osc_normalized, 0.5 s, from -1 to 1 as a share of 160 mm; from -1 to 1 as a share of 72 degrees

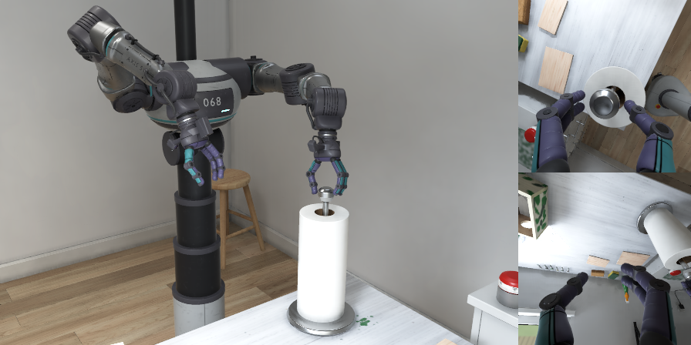R 453 -217 1106, 46 11 -88, -33 94 -6, 35, tips 0 -23 96, 8 22 96, -8 23 97. L 504 19 1047, 26 -21 -94, -94 -29 -19, 41, tips 0 27 96, 8 -26 97, -8 -26 97. Camera 1269 -686 1422, -77 55 -31, 58 82 0

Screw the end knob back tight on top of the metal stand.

[0.000, 0.000, 0.000, 0.000, 0.000, 0.000, 0.17, 0.000, 0.000, 0.000, 0.000, 0.000, 0.000, 0.000, 0.000, 0.000, -0.003, 0.005, -0.012, -0.212, 0.172, 0.772, 0.02, 0.000, 0.000, 0.000, 0.000, 0.000, 0.000, 0.000, 0.000, 0.000]
